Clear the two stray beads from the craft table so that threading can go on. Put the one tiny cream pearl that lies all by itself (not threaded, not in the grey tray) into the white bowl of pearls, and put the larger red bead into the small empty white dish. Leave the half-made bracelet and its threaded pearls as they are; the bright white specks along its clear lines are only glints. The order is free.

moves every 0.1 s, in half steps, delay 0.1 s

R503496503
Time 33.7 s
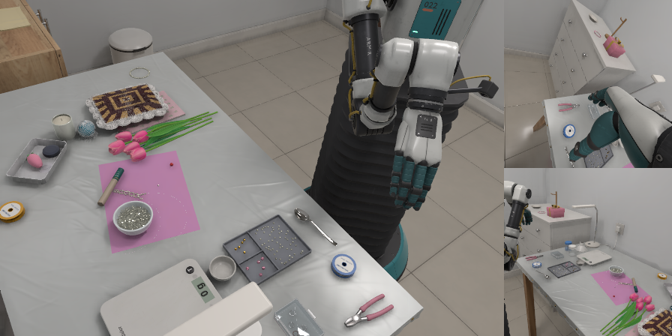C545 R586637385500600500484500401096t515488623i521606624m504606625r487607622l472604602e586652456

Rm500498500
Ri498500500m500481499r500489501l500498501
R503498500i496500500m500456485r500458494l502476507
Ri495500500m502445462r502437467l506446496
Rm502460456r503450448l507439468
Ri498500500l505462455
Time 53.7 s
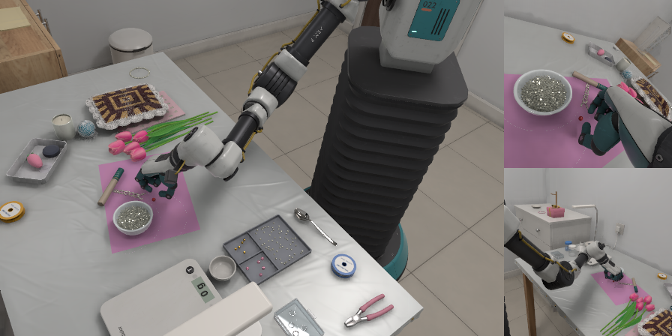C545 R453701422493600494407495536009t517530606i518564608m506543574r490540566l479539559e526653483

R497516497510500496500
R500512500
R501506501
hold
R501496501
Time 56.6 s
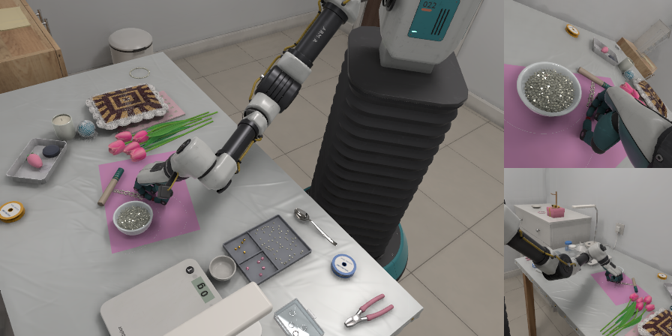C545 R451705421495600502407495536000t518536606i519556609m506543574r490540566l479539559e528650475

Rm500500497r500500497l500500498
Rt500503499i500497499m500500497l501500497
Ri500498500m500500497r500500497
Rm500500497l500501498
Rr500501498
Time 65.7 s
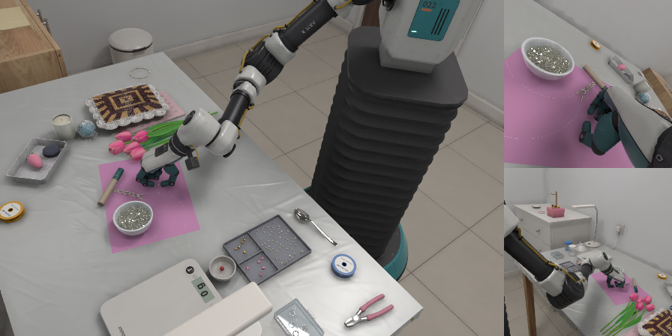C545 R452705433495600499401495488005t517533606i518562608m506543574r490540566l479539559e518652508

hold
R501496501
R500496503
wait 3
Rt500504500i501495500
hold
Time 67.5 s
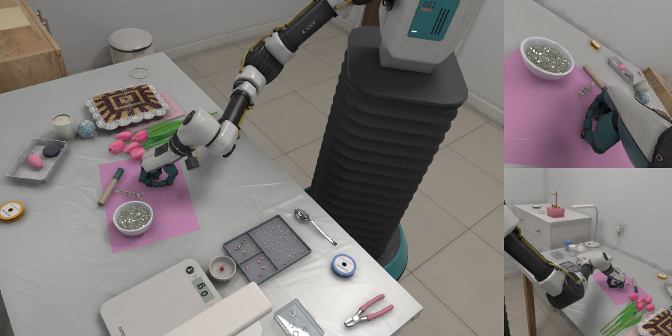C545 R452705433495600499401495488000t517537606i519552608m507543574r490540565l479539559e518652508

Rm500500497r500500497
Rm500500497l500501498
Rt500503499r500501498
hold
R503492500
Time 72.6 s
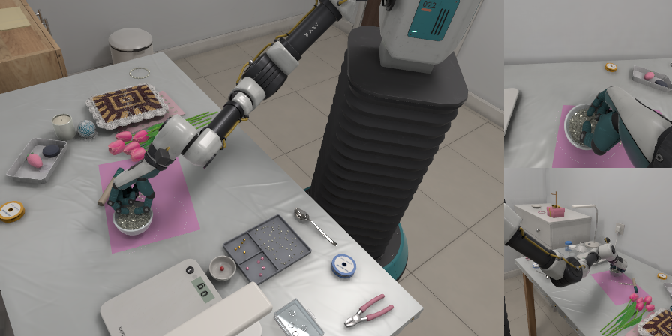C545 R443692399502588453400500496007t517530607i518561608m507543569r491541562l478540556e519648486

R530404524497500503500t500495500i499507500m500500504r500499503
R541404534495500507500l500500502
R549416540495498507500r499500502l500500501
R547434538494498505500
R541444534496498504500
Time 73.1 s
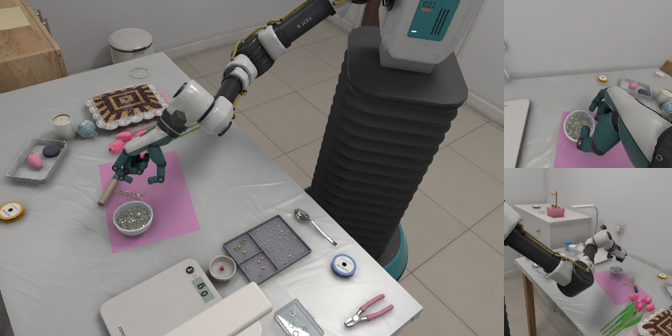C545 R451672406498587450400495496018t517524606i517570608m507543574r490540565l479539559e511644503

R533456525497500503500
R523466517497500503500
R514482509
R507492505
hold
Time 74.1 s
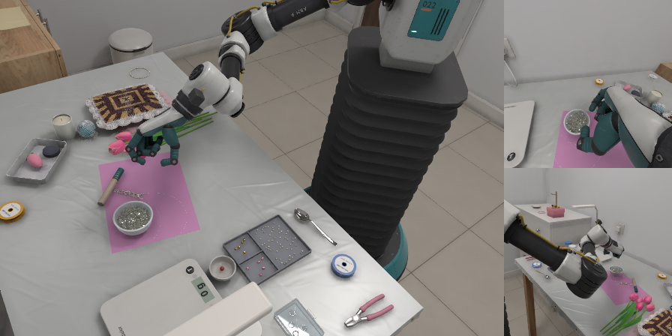C545 R456664411496585448400493496018t517524606i517570608m507543574r490540566l479539559e503634516

hold
hold
hold
hold
hold
hold
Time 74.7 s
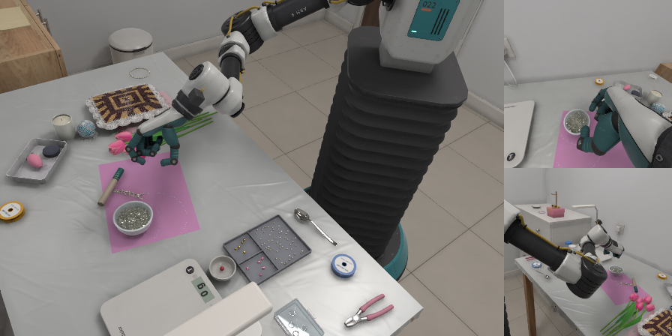C545 R456664411496585448400493496018t517524606i517570608m507543574r490540566l479539559e503634516

hold
hold
hold
hold
hold
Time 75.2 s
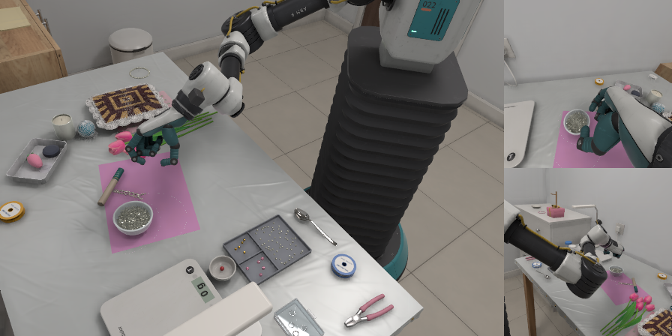C545 R456664411496585448400493496018t517524606i517570608m507543574r490540566l479539559e503634516

hold
hold
hold
hold
hold
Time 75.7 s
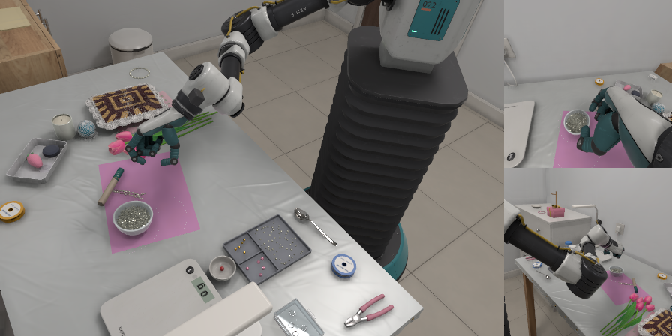C545 R456664411496585448400493496018t517524606i517570608m507543574r490540566l479539559e503634516

hold
hold
hold
hold
hold
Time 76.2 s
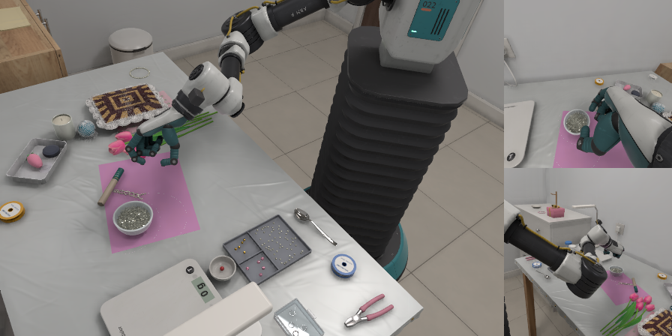C545 R456664411496585448400493496018t517524606i517570608m507543574r490540566l479539559e503634516

hold
hold
hold
hold
hold
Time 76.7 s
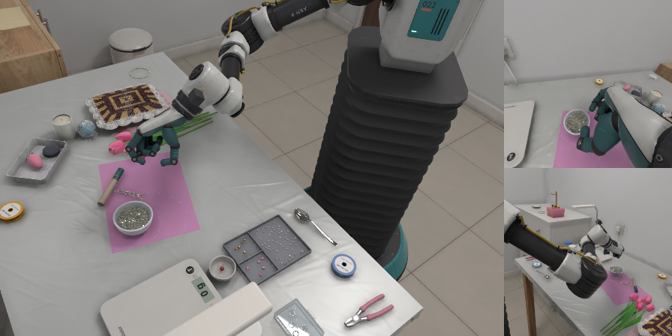C545 R456664411496585448400493496018t517524606i517570608m507543574r490540566l479539559e503634516

hold
hold
hold
hold
hold
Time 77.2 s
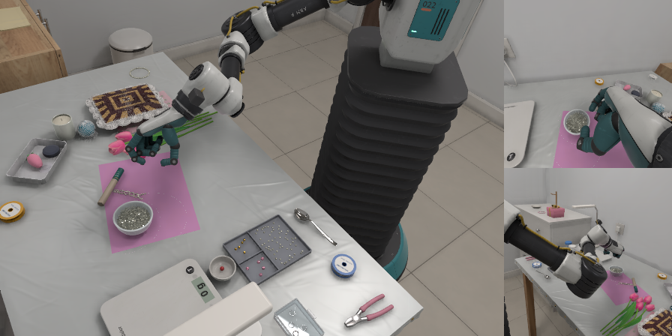C545 R456664411496585448400493496018t517524606i517570608m507543574r490540566l479539559e503634516

hold
hold
hold
hold
hold
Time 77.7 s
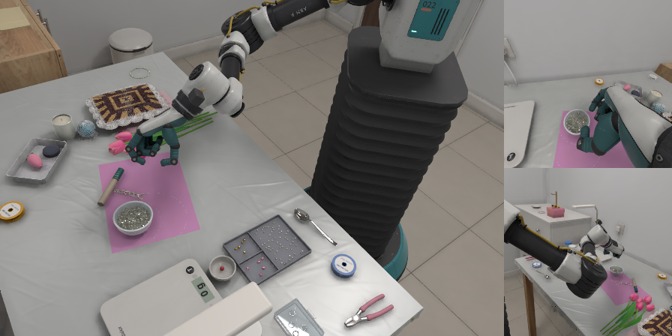C545 R456664411496585448400493496018t517524606i517570608m507543574r490540566l479539559e503634516

hold
hold
hold
hold
hold
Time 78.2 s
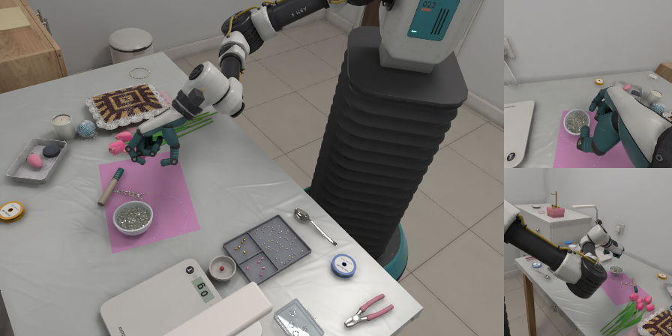C545 R456664411496585448400493496018t517524606i517570608m507543574r490540566l479539559e503634516

hold
hold
hold
hold
hold
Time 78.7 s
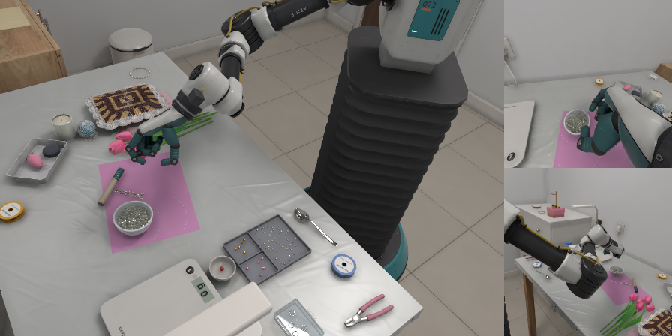C545 R456664411496585448400493496018t517524606i517570608m507543574r490540566l479539559e503634516

hold
hold
hold
hold
hold
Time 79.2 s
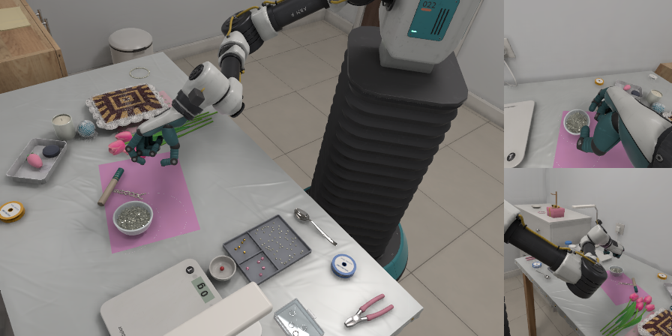C545 R456664411496585448400493496018t517524606i517570608m507543574r490540566l479539559e503634516

hold
hold
hold
hold
hold
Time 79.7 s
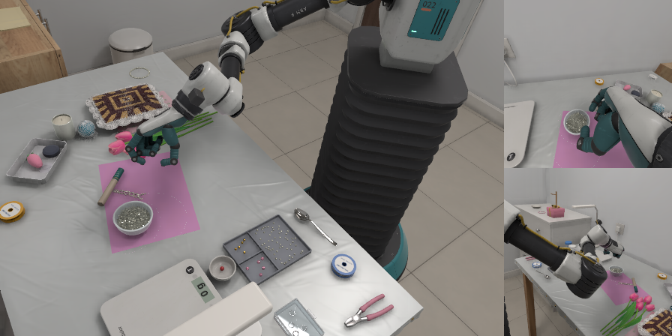C545 R456664411496585448400493496018t517524606i517570608m507543574r490540566l479539559e503634516

hold
hold
hold
hold
hold
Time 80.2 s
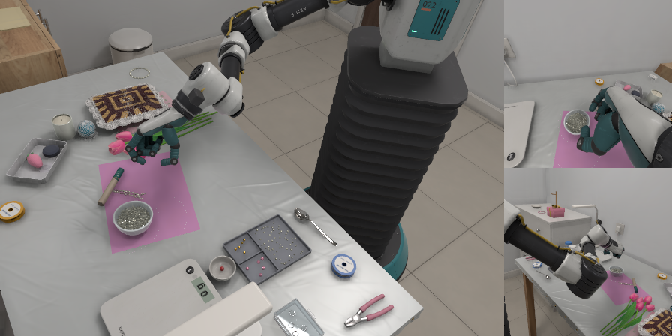C545 R456664411496585448400493496018t517524606i517570608m507543574r490540566l479539559e503634516

hold
hold
hold
hold
hold
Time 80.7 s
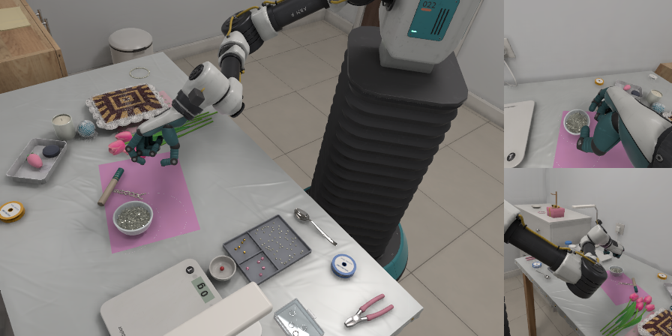C545 R456664411496585448400493496018t517524606i517570608m507543574r490540566l479539559e503634516

hold
hold
hold
hold
hold
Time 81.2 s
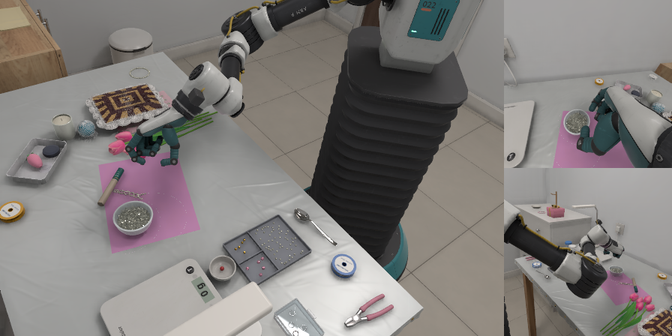C545 R456664411496585448400493496018t517524606i517570608m507543574r490540566l479539559e503634516

hold
hold
hold
hold
hold
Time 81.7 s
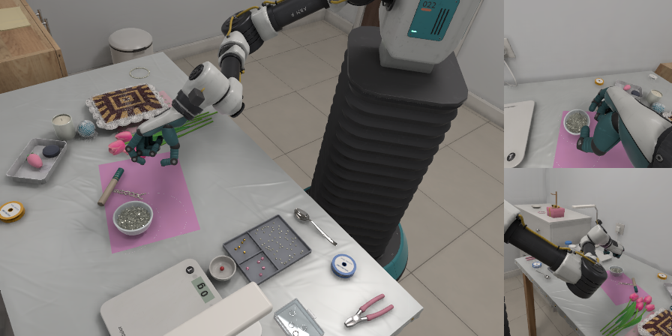C545 R456664411496585448400493496018t517524606i517570608m507543574r490540566l479539559e503634516

hold
hold
hold
hold
hold
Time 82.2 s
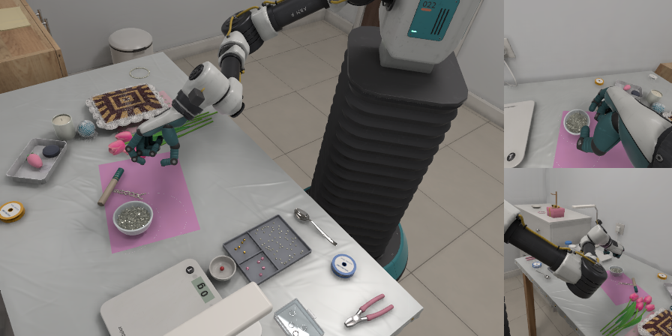C545 R456664411496585448400493496018t517524606i517570608m507543574r490540566l479539559e503634516

done
